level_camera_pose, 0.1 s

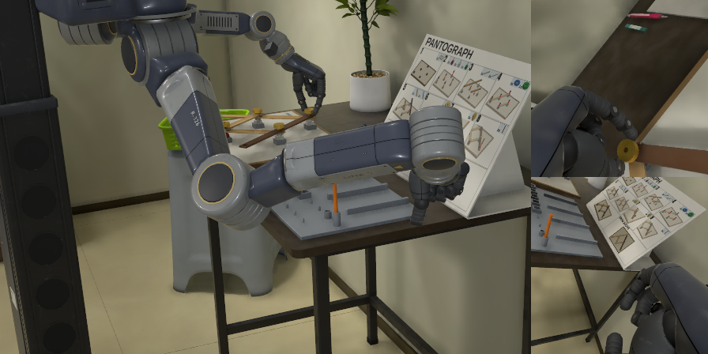R 203 495 1233, -8 95 30, 33 -26 91, 16, tips 18 25 107, 17 68 108, 6 43 74, -10 40 66, -22 39 60. L 78 559 2126, 1 100 1, -100 1 2, 4, tips 0 -32 124, 29 -58 126, 7 -45 69, -10 -42 62, -22 -41 55. Base. Camera 629, -2 33 94, 100 6 0
R551624558492595530533474591016t500500500i500500500m500500500r500500500l500500500 L520640781501600501400501502004t500500500i500500500m500500500r500500500l500500500 B500500500

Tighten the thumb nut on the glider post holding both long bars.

Rr500500499l500501500 L520640781501600501400501502010t503505500i498494500m500500499
